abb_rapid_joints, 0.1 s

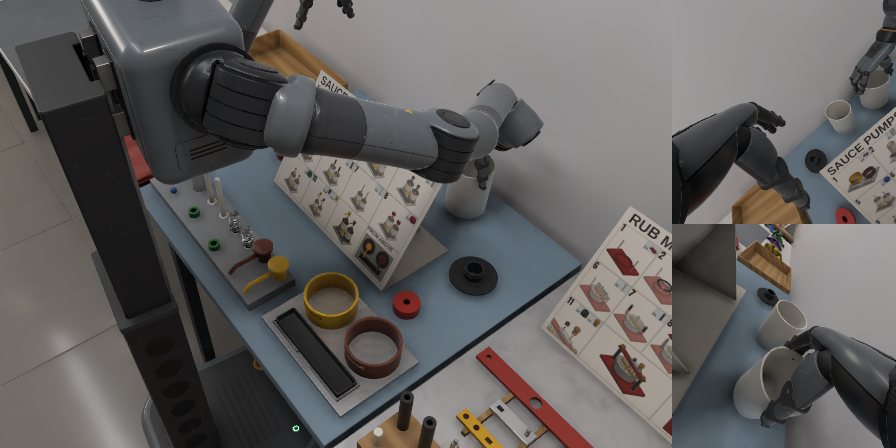R joints 62 34 -77 59 113 -46 -63, 633 -87 992, 0 -1 -100, 16 99 -1, 91, tips 16 -7 123, 29 101 125, 6 100 125, -17 96 121. L joints 8 5 -5 144 0 -114 9, 441 236 1252, 0 0 -100, -100 0 0, 96, tips 17 13 122, 29 -106 123, 6 -107 125, -18 -107 121. Torso joints 899. Base. Camera -138 -875 1967, 32 59 -74, 88 -48 0
T_ROB_R: MoveAbsJ [61.9,34.5,-76.8,59.4,112.9,-46.2,-62.7], vmax, fine, tool0;
T_ROB_R: g_MoveTo 91.0;
T_ROB_R: Set_thumb [15.7,-6.8,123.5];
T_ROB_R: Set_index [28.6,101.4,124.9];
T_ROB_R: Set_middle [5.6,99.8,124.6];
T_ROB_R: Set_ring [-17.0,95.8,121.0];
T_ROB_L: MoveAbsJ [7.6,4.8,-5.4,143.8,0.2,-113.9,9.0], vmax, fine, tool0;
T_ROB_L: g_MoveTo 96.0;
T_ROB_L: Set_thumb [16.9,12.8,121.9];
T_ROB_L: Set_index [29.1,-106.0,123.5];
T_ROB_L: Set_middle [5.6,-106.9,124.6];
T_ROB_L: Set_ring [-18.0,-107.0,121.0];
Set_torso [899.1];
Set_base [0.0,0.0,0.0];

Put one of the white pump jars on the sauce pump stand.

T_ROB_R: MoveAbsJ [63.5,38.7,-76.9,66.0,112.1,-46.5,-58.6], vmax, fine, tool0;
T_ROB_R: g_MoveTo 76.0;
T_ROB_R: Set_thumb [18.2,29.8,125.9];
T_ROB_R: Set_index [27.9,82.7,128.9];
T_ROB_R: Set_middle [5.6,83.6,124.4];
T_ROB_R: Set_ring [-17.3,96.1,121.0];
T_ROB_L: MoveAbsJ [7.5,4.8,-5.5,144.0,0.2,-114.0,9.0], vmax, fine, tool0;
Set_base [-0.1,0.0,0.0];
